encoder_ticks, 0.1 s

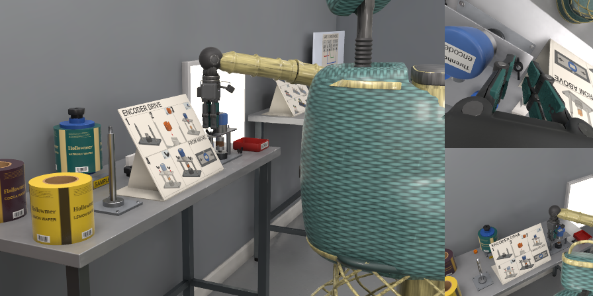R joints 129 80 64 114 101 99 -149, 590 -502 156, 1 1 -100, -3 100 1, 25. Torso joints 571. Camera 16 1579 519, 24 -95 -21, -97 -25 0
3516,2964,2782,3343,3199,3173,354,25,571

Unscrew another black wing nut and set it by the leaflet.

3529,2960,2771,3340,3203,3177,644,25,571
